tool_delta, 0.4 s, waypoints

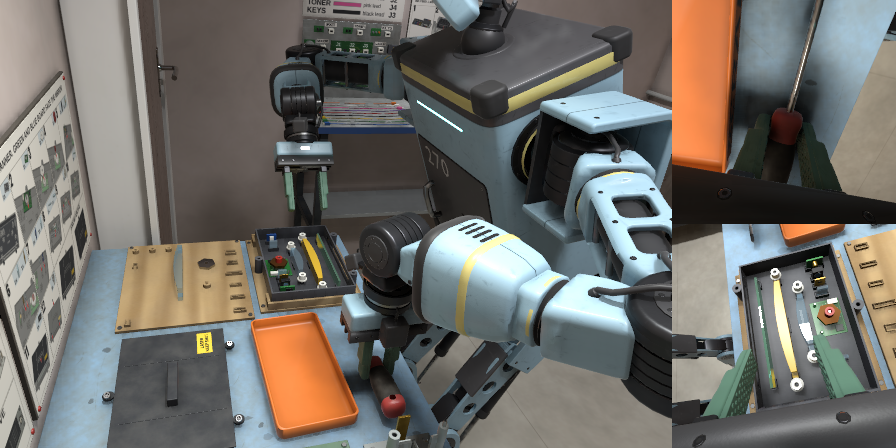R -17 438 865, 16 76 -62, -97 -1 -26, 54. L 105 521 528, 1 100 0, 96 -1 27, 27. Base. Camera 1399, 4 48 88, 100 -9 0

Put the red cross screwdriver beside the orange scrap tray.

R500500500 L500500511500500500473
